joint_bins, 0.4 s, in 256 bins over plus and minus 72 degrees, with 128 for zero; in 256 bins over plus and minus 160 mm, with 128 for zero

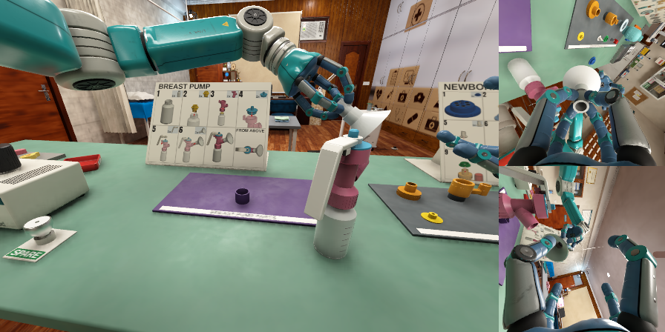R joints 44 14 -15 59 133 -76 -44, 533 -41 216, -8 94 34, 72 -18 67, 98, tips 0 -56 123, 56 0 123, 0 56 123, -56 0 123. L joints 62 54 -47 87 -61 62 29, 533 131 220, 6 -82 -57, 99 -1 13, 17, tips 0 14 122, 16 0 122, 0 -16 122, -14 0 122. Torso joints 452. Base. Head 36 23. Camera 152 54 254, 75 53 -39, 58 -81 0

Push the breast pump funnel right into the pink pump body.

128 128 128 128 128 128 128 199 128 128 128 128 128 128 128 128 128 128 128 128 125 118 131 133 134 110 142 4 128 128 128 128 128 128 128 128 128 128 128 128 128 128 128 128 128 128
